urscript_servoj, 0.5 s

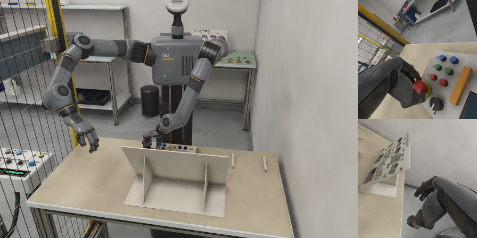R joints 91 82 -122 69 -16 49 99, 621 -400 267, 0 0 -100, 66 75 0, 51, tips 16 13 124, 27 81 125, 6 81 125, -13 40 66. L joints 109 5 -138 96 61 23 10, 368 -159 67, 11 -14 -98, 65 76 -4, 29, tips 18 -23 123, 25 -68 124, 6 -68 123, -14 -43 57. Torso joints 761. Camera 1590 -120 863, -89 7 -45, 8 100 0
servoj([1.5888, 1.4317, -2.1238, 1.1986, -0.2827, 0.8573, 1.7198]) # right
rq_move(119) # right
set_thumb([0.016, 0.013, 0.124]) # right
set_index([0.027, 0.081, 0.125]) # right
set_middle([0.006, 0.081, 0.125]) # right
set_ring([-0.013, 0.040, 0.066]) # right
servoj([1.9001, 0.0873, -2.4090, 1.6828, 1.0613, 0.4069, 0.1775]) # left
rq_move(178) # left
set_thumb([0.018, -0.023, 0.123]) # left
set_index([0.025, -0.068, 0.124]) # left
set_middle([0.006, -0.068, 0.123]) # left
set_ring([-0.014, -0.043, 0.057]) # left
set_torso([0.761])

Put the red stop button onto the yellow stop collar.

servoj([1.5941, 1.4305, -2.1247, 1.1941, -0.2846, 0.8639, 1.7245]) # right
set_thumb([0.017, 0.014, 0.124]) # right
set_index([0.026, 0.080, 0.125]) # right
servoj([1.9049, -0.0323, -2.5250, 1.4359, 0.6893, 0.7372, 0.3353]) # left
rq_move(218) # left
set_thumb([0.019, -0.041, 0.119]) # left
set_index([0.024, -0.059, 0.123]) # left
set_middle([0.006, -0.062, 0.122]) # left
set_ring([-0.013, -0.042, 0.057]) # left
set_torso([0.758])
